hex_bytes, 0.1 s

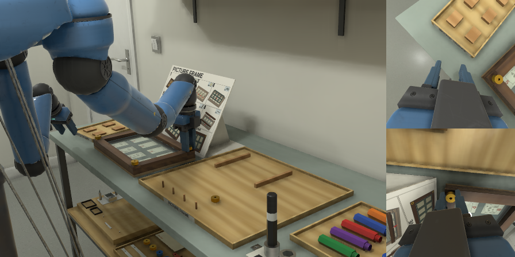R -46 567 1516, 0 100 0, -64 0 -77, 24. L -524 554 1727, 17 82 54, 95 0 -31, 46. Base. Camera 1470, -2 31 95, 100 5 0

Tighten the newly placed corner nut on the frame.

80080080080080080099C800800800800800800824800800800
